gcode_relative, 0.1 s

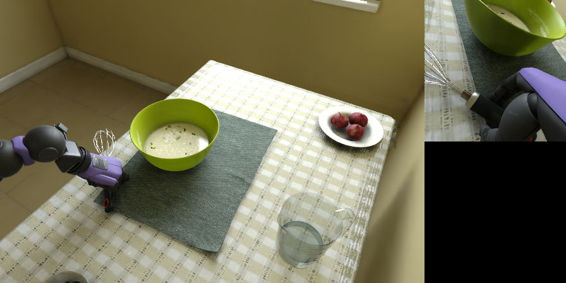R 458 -216 25, -5 26 -96, 72 -66 -21, 41, tips 15 20 121, 23 75 123, 6 76 123, -8 31 77, -18 32 69. Base. Camera 198 -707 671, 60 36 -72, 51 -86 0

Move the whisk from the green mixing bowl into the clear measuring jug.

G91 G1 X0.0 Y0.0 Z0.0 A0.0 B0.0 C0.0 S41.5
